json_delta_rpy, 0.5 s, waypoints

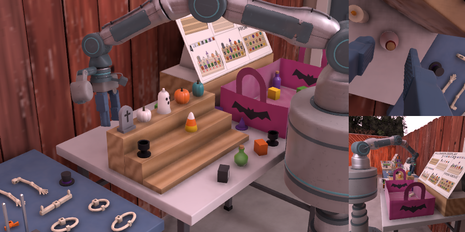R 655 342 113, -20 13 -97, -14 98 16, 47. Base. Camera -425 1415 861, 54 -72 -43, -80 -60 -1

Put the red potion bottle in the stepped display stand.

{"arm": {"position": {"x": 4.6, "y": -1.6, "z": -10.0}, "rotation": {"roll": 0.2, "pitch": -0.4, "yaw": 0.1}, "grip": 0.51}, "base": {"forward": 0.8, "left": 1.0, "turn_left": 0.0}}
